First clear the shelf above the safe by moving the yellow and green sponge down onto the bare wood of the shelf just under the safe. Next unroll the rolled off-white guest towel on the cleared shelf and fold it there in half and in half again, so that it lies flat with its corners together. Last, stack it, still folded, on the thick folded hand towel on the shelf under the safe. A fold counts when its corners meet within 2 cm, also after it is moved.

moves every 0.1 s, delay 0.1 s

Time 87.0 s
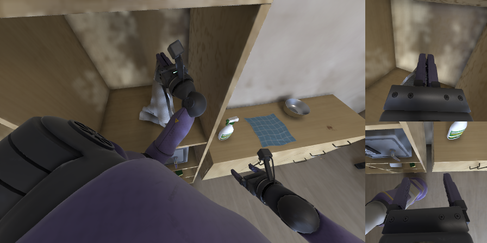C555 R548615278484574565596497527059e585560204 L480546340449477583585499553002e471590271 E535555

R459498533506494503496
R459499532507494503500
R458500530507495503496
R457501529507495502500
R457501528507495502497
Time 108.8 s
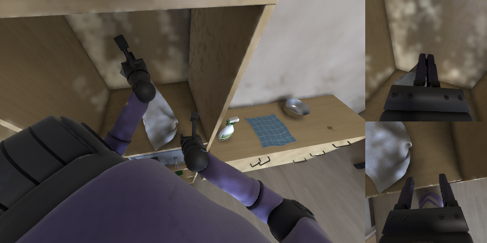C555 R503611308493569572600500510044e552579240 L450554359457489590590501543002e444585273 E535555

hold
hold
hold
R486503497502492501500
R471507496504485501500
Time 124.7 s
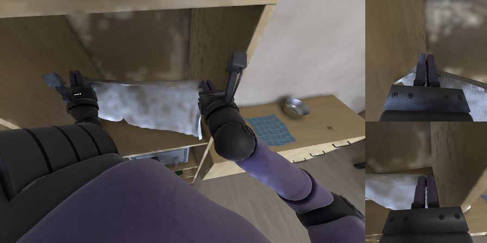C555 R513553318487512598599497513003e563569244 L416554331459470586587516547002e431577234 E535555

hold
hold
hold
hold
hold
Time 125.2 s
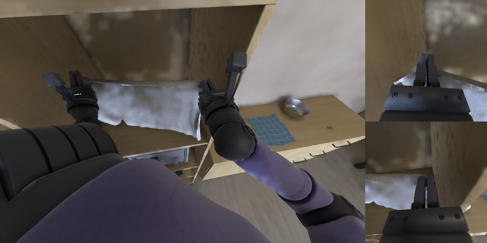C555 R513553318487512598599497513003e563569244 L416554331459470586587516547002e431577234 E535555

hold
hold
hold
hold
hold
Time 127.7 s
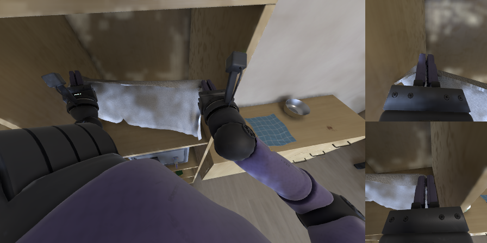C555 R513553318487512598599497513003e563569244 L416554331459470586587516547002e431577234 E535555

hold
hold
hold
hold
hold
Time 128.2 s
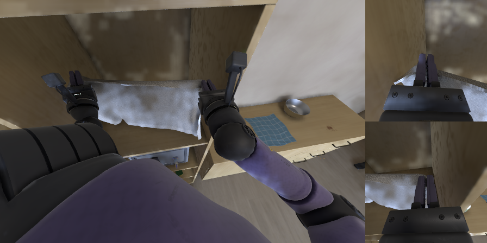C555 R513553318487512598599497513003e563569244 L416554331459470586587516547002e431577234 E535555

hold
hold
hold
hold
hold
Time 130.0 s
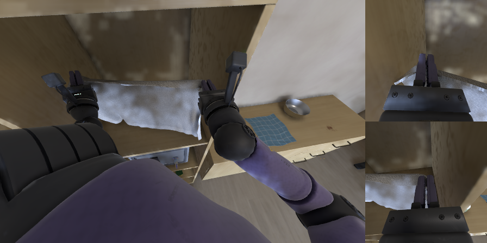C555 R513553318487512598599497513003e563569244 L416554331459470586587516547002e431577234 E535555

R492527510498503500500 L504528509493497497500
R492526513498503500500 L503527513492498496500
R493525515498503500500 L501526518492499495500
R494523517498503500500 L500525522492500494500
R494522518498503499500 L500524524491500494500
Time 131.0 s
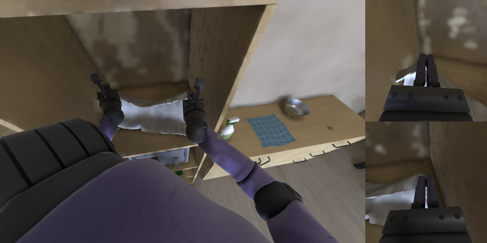C555 R505581337496519598600495505003e546574248 L417585354454505588588515545002e432582254 E535555

R496518517 L498524523491502497500
R497516515499499499500 L498522521491502497500
R498509507499499499500 L499513511
R500502500
hold
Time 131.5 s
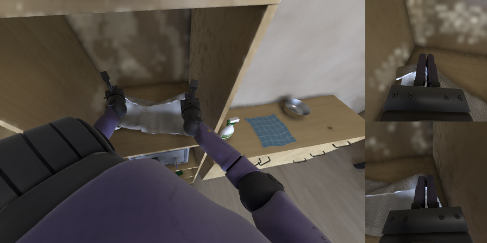C555 R503590345494522597600494507003e539572252 L416596365456518588590517541002e432579266 E535555

hold
L501498498
hold
R500498499
hold
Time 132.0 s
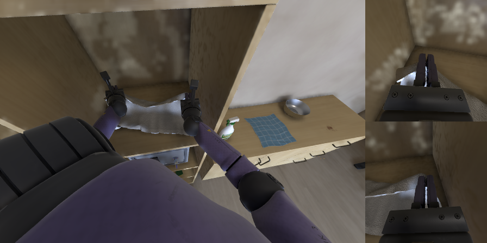C555 R503589345494522597600494507003e538572253 L416596365456518588590517541002e431579267 E535555

R501498498
hold
hold
hold
hold
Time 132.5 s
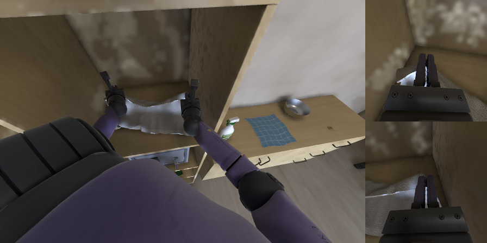C555 R503589345494522597600494507003e538572253 L416596365456518588590517541002e431579266 E535555

hold
L500499498
hold
R501501496499500500500 L500502499499500500500
R501509494497498500500 L499513507494501497500
R500518493496497501500 L498523515490502495500
R500522493495497501500 L497526517489502494500
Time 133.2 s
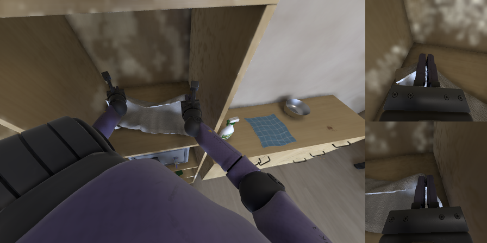C555 R503592345492525597599495509003e539572253 L416600368458525587591517539002e431579269 E535555

R501523492494498501500 L497527516489502493500
R502523491493499501500 L499527515490503492500
R503522490493499501507 L500526513490504492509
R503520490494499501500 L501523510491504492500
R503517491495500501510 L500517507494502493510
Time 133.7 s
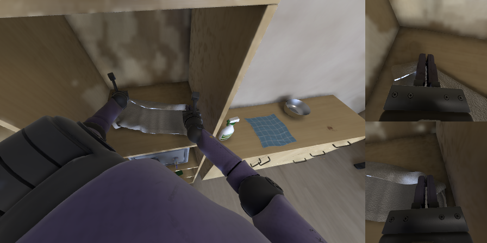C555 R504606341489536593599498513004e539574250 L415616378467547582594511531002e435573284 E535555

R502509494497500501508 L500507502497501496500
R501501496499500501509 L501500497499501499510
L501498495
hold
hold
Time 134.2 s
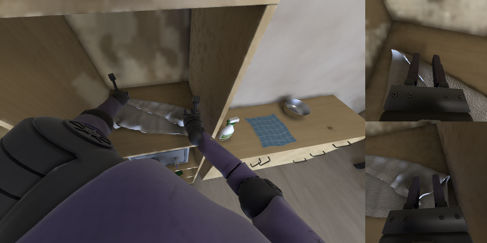C555 R504610340488539591599500513022e538575249 L414620380471551581595507529022e439569292 E535555

R500498498500500500510 L502498495500499500510
hold
L502498495500500500500
L502497495
hold
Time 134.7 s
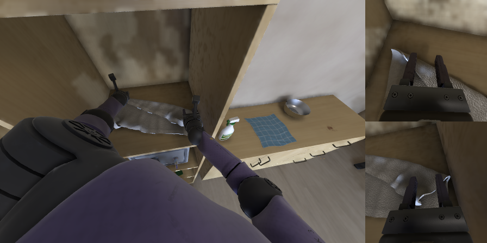C555 R504609340488539591599500513032e538575250 L414620380471551581595507530032e439569292 E535555

hold
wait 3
R501498496
hold
hold
R501499497
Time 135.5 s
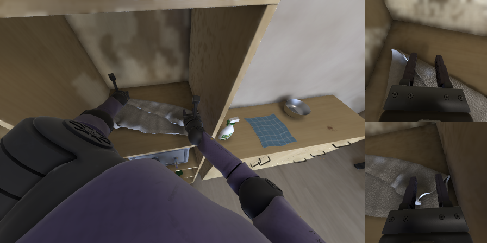C555 R504609340488539591599500513032e539575249 L414620380471551581595507530032e439569292 E535555

hold
R501498497500500500512 L502498495500500500508
R503495489498501501500 L504493488503498501500
R505492478494501502500 L505485479507496502500
R506490471492501502500 L503479473509494503508
R508497467491505500500 L503479466508493503500e492516465
R512508465490509499500 L502482459506494501500e491513461
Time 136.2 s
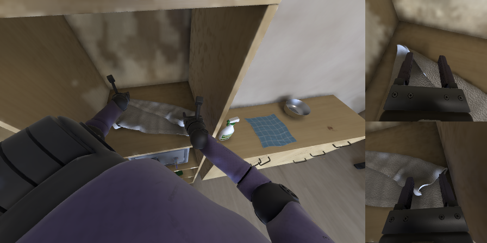C555 R506607332489546588599503511044e547576246 L415615373465544583593507535044e433575280 E535555

R514515465489511498500 L500488453501496498500e486505459
R514516465488511497500 L499494449497498496500
R509511475491508497500 L499497447495499495500
R504505489 L499498446494499494500
L500499446493499494500
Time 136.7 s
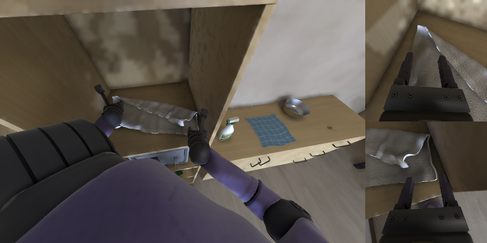C555 R512612317504561579600500495044e551580240 L415610351461544581591504541044e424576256 E535555

L500499447493499495500
L501499462495499496500
L501500483
hold
hold
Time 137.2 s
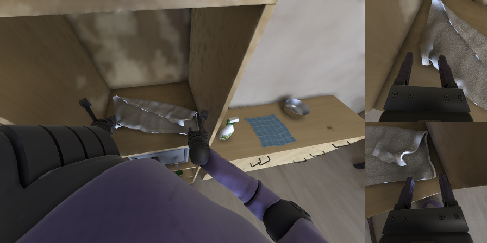C555 R513613316506562578600499493044e551580241 L416609328465556575590500543044e420568239 E535555

hold
hold
hold
R500500497 L500500497
hold
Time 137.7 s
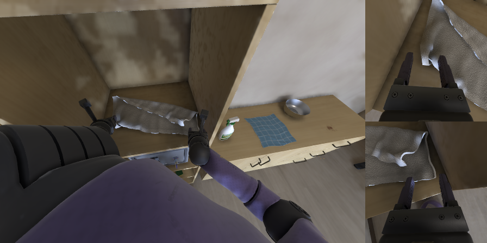C555 R513613316506562578600499493044e551580240 L415609327465556575590500543044e421568238 E535555

hold
R507509508503507500488 L501514502499508500491
R512519517505513500484 L501528506498514499488
R510521514504511500500 L500530506498513499500
R507520509502507500500 L500526503498510499500
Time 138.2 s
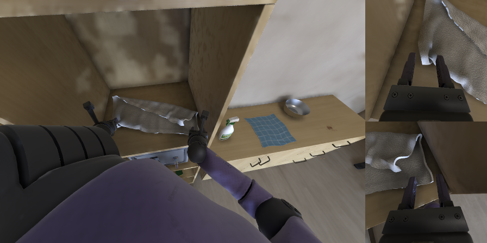C555 R515618321514559579599500483029e546581242 L415616329473558577594500533032e419568241 E535555

R504520503501504500500 L501523500498506499500
R502518498500501501500 L501519498498502500500
R502510497499500501500 L502510497
hold
hold
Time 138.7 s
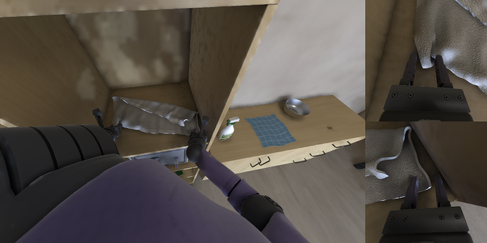C555 R518628323519559579597500476028e541581242 L416628330481560578597500523032e421571244 E535555

hold
hold
hold
R500499499 L500499499
L499499499
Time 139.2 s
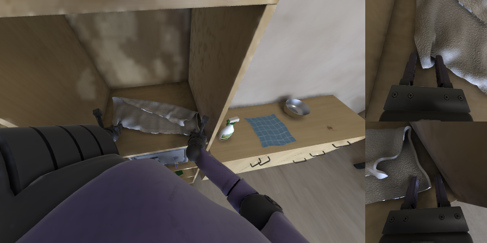C555 R517628323519559579597500476028e540581243 L416628331481560577597500523032e421571245 E535555

L500499499
hold
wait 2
R501500498500500500496 L500500498500500500490
R501501498500500500490 L500501498500500500490
L501501499501500500490
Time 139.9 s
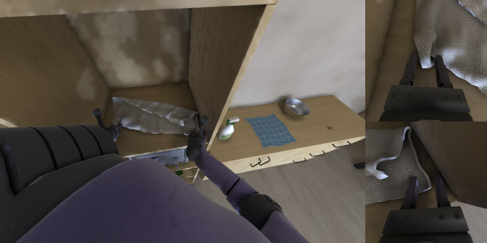C555 R517628323519559578597500476028e540581243 L415628331481561577597500523030e421571245 E535555

hold
R500499498 L500499498500500500500
hold
hold
R500499498501500500494 L500499498500500500490
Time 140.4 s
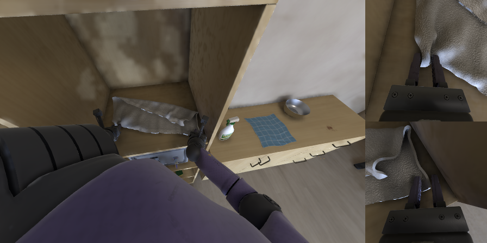C555 R517628324519559578597501476018e539581243 L415628331481560578597500523020e421571245 E535555

L500499498500500500490
hold
hold
R501499498500500500496 L501499498500500500493
L501499498500500500493
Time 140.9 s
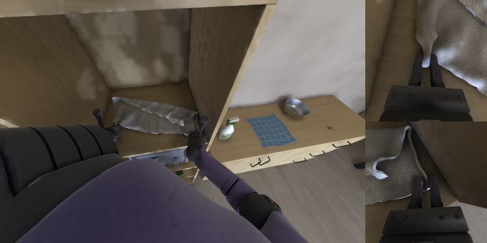C555 R517628323519558579597501476012e539581243 L415628331481560578597500523013e421571245 E535555

R501499498500500500497 L500499498500500500493
hold
R500499498500500500505
R500499498500500500495 L501499498500500500494
hold
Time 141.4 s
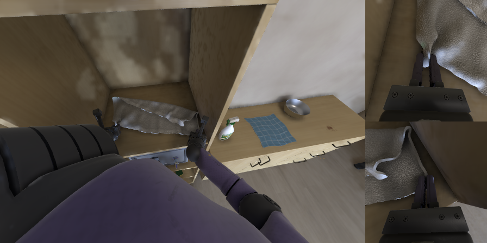C555 R517629324519559579597501476003e539581243 L415628331481560578597500523011e421571245 E535555

hold
hold
hold
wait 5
R499486496502499499500 L501487499503499501500
R498473496504497498500 L502474499507497502500e506503488
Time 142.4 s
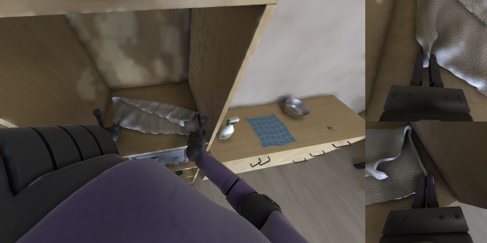C555 R517628323519558579597500476003e539581243 L416628331481560578597500524010e421571245 E535555

R498469496505496499500 L503469498510495503500
R497468496506496499500 L504468499512495504500
R497468497507496499500 L505468500513495504500
R497467498508495499500 L505468501515495505500
R496467498509494498500 L506467502516495506500
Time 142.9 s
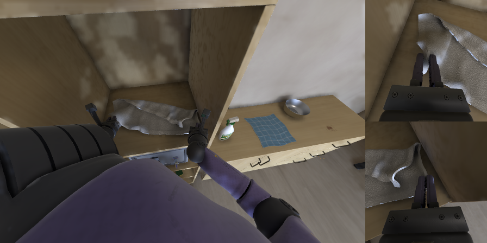C555 R515611323514549586599500484003e547581241 L417611332471542586595500532010e427575237 E535555

R496470497508494498500 L506469501515495505500
R498481497505497499500 L503481499510497503500
L501493498
hold
hold
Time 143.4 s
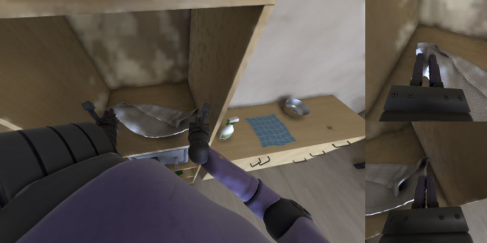C555 R514601322509541591599499490003e551579241 L419601333464524590593500537010e437581234 E535555

hold
L501499498
R502499498
hold
hold
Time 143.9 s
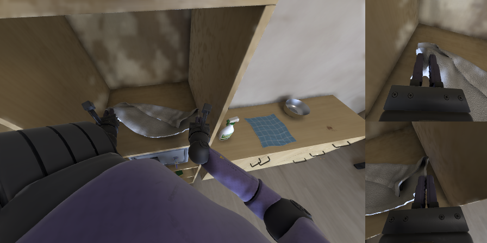C555 R514601322510541591599499490003e551579241 L419601332464524590593500537010e438581234 E535555

hold
L500508503496500499500
L500518508493500497500
L499520510492501496500
L500520510491501496500
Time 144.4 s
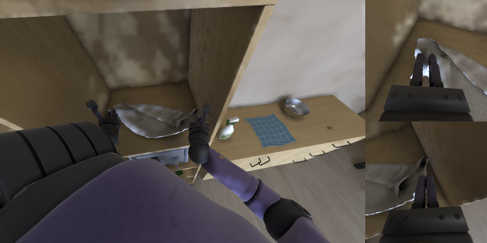C555 R514601322510541591599499490003e551579241 L419605335464530589593500537010e435581237 E535555

L501519510491501497500
L501518510492502497500
L501518510492503497500
L501517511491503497500
L500517512491502497500
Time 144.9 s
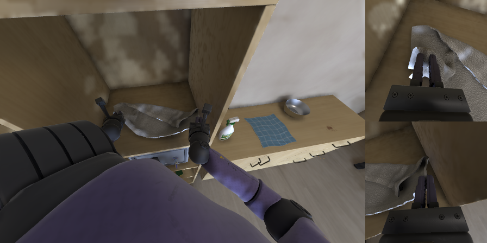C555 R514601322510541591599499490003e551579241 L419617342470547583594500534010e429579248 E535555

L500516511492502497500
L501509505
L501501500
L501498497500500500500
hold
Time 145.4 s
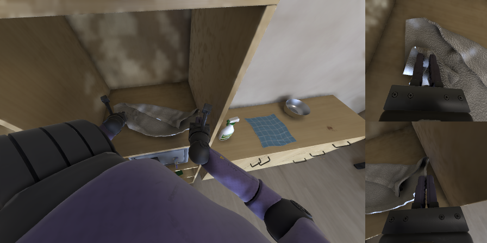C555 R514601322510541591599499490003e551579240 L419623347474556579595500532010e426577256 E535555

L500499498
hold
hold
hold
L501499498500500500510e502503501
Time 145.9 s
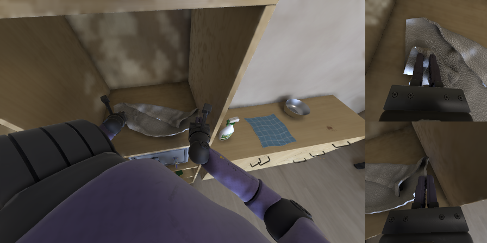C555 R514601322510541591599499490003e551579241 L419623347474556579595500532010e425576257 E535555

hold
L501498497500500500504
hold
L500498498500500500510
hold
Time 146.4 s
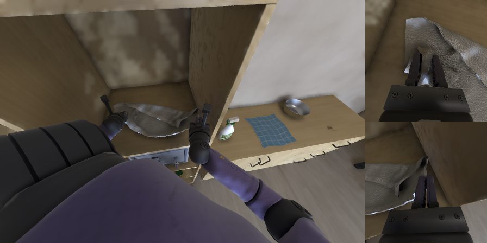C555 R514600322510541591599499490003e551579241 L419623347474556579595500532028e426577256 E535555

hold
hold
L501495497500500500505
L501489496
L500485493
L499484487499499500500
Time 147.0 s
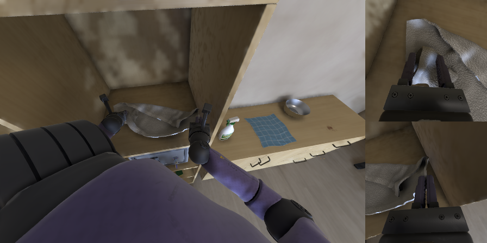C555 R514600322510541591599499490003e551579241 L419621346474556578595500532036e424576255 E535555

L498487479497498499500
L497494472495498498500
L497498476496498498500
L499499488
hold
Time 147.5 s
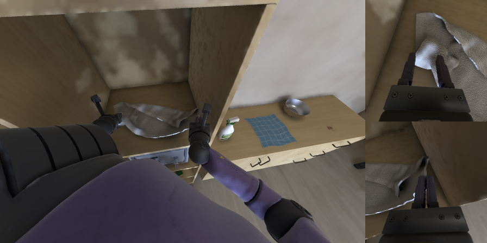C555 R514600322510541591599499490003e551579241 L418616336473561574594500535036e420570248 E535555

L500500499
hold
L497502498500500500503
L492506498500501500500
L489509498500502501506
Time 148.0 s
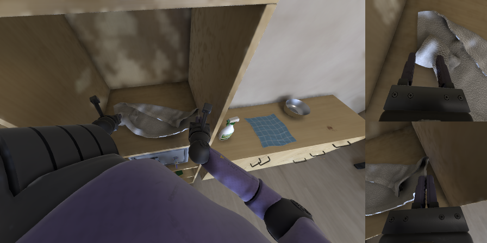C555 R514600322510541591599499490003e551579241 L417616335473562574594500535036e420570247 E535555

L487511498500503501500
L490508498
hold
hold
L501499498
